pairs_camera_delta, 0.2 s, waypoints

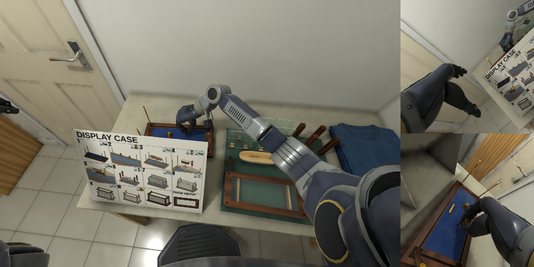R -59 -16 759, -3 55 84, -100 -7 1, 4, tips 15 36 124, 24 55 126, 6 55 126, -10 41 59, -21 40 53. L -453 -4 382, 8 38 92, -36 87 -32, 96, tips 15 12 123, 21 -106 124, 4 -106 125, -13 -107 122, -28 -104 102. Base. Head -9 56. Camera 1509, 0 -55 -83

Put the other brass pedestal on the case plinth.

R: position x=+0 y=+2 z=+3 rotation rx=-0.4 ry=-0.4 rz=+0.3 grip=-4 thumb thumb_x=-2 thumb_y=+6 thumb_z=-2 index index_x=+0 index_y=-2 index_z=-1 middle middle_x=+0 middle_y=-4 middle_z=-2 ring ring_x=+0 ring_y=+0 ring_z=+1 little little_x=+0 little_y=+0 little_z=+0 | L: position x=+0 y=+0 z=+0 rotation rx=-0.1 ry=+0.0 rz=+0.0 | base forward=+0 left=+0 turn_left=+0.0
